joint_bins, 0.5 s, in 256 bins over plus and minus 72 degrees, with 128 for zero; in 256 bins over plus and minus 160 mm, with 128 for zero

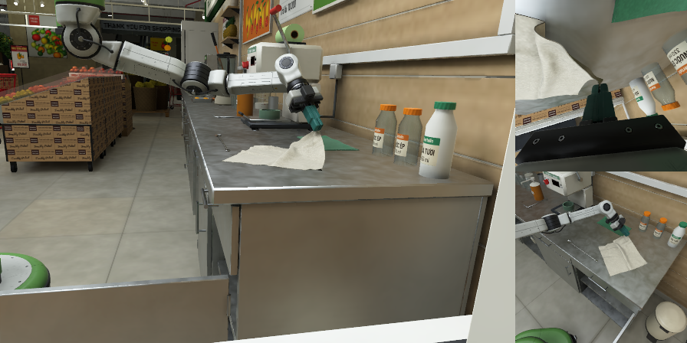R joints 38 70 57 42 -86 -63 62, 594 -707 946, -31 -64 -70, 81 -57 16, 1. Torso joints 365. Camera -417 -1153 1075, 82 52 -24, 55 -84 4

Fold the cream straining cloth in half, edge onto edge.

123 130 131 134 120 112 158 0 127
